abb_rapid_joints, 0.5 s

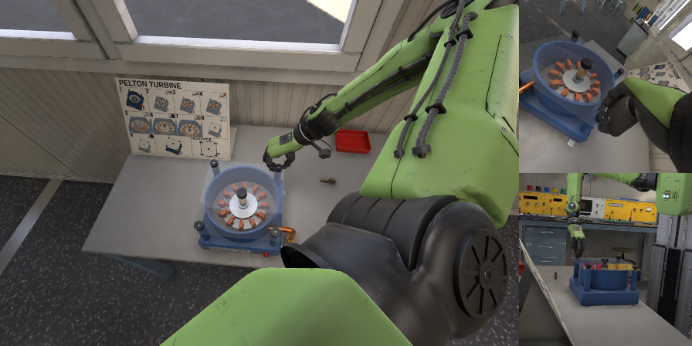R joints -53 111 111 7 69, 386 -333 176, 1 -3 -100, 64 77 -2, 17, tips 13 30 124, 25 62 126, 6 62 125, -10 41 57. Torso joints 757. Base. Head -37 57. Camera 105 -43 759, 43 -33 -84, -61 -80 0
MoveAbsJ [-53.3,111.4,111.0,7.2,69.2], vmax, fine, tool0;
g_MoveTo 17.5;
Set_thumb [13.3,29.9,124.3];
Set_index [24.6,62.5,125.7];
Set_middle [6.3,62.3,124.8];
Set_ring [-9.8,41.2,57.5];
Set_torso [757.3];
Set_base [0.0,0.0,0.0];
Set_head [-37.3,57.3];

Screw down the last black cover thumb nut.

MoveAbsJ [-51.6,105.6,116.2,-6.5,80.5], vmax, fine, tool0;
g_MoveTo 2.4;
Set_thumb [18.2,52.9,116.3];
Set_index [22.1,51.0,121.7];
Set_middle [5.3,53.8,120.8];
Set_ring [-9.8,42.2,56.6];
Set_base [-0.2,0.0,0.0];
